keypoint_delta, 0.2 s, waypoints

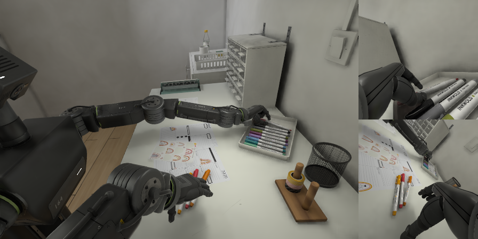R -24 396 268, 4 100 4, 73 -6 69, 81, tips 13 -10 103, 18 89 104, 3 90 105, -11 90 102, -24 88 86. L 333 435 656, 71 70 0, -59 60 -54, 4, tips 13 -27 104, 13 -49 106, 6 -37 56, -8 -35 50, -18 -34 45. Camera 1198, -5 51 86, 99 10 0

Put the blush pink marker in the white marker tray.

R500500500 L500500500495506495506495505t500507500i499493500m500501502r500500502l500500502
